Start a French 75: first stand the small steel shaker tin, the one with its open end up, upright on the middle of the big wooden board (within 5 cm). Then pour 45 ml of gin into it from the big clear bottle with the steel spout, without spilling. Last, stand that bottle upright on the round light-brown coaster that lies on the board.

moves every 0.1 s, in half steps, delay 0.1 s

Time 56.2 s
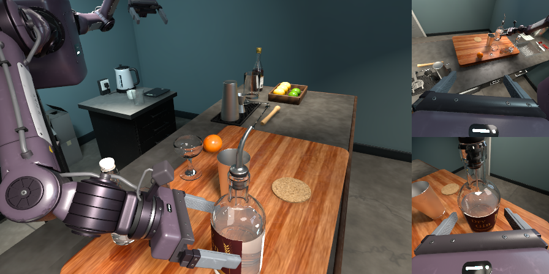C528 R507587324584550521524500403110e414504357 L446512522543558431418493443110e364511608

R526514508e472530487
R519508510e480524492
R510504509
R505502507
hold
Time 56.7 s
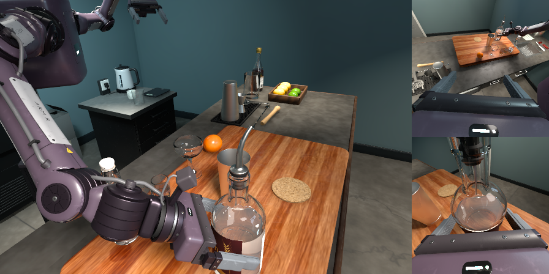C528 R514591326584550521524500403110e408511354 L446512522543558431418493443110e364511608

hold
hold
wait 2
R494496502
hold
hold
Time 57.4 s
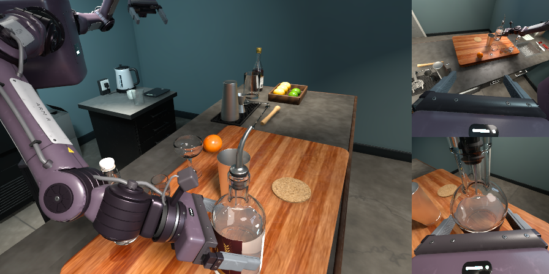C528 R514591326584550521524500403110e407512354 L446512522543558431418493443110e364511608

R496496501500500500471
hold
hold
hold
hold
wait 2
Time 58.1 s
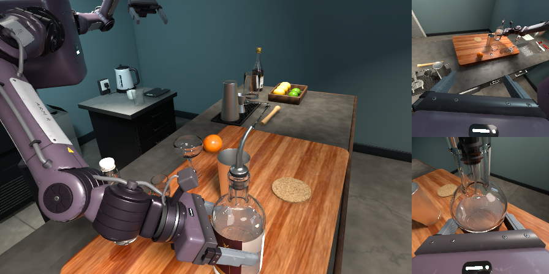C528 R514591326584550521524500403092e407512354 L446512522543558431418493443110e364511608

hold
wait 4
R495496504
hold
hold
R495490504
